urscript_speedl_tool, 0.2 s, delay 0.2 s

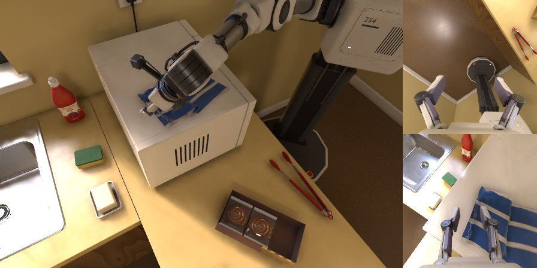R -118 520 432, -49 82 30, 44 -6 89, 43. L 767 444 275, 0 100 0, -96 0 27, 96. Camera 844, 3 84 55, 100 -4 0

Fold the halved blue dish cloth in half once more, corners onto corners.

speedl(in_tool([-0.035, -0.003, 0.046, 0.00, 0.00, 0.00]), a=5) # right
rq_move(140) # right
speedl(in_tool([-0.002, -0.002, 0.000, 0.00, 0.00, 0.00]), a=5) # left
rq_move(0) # left
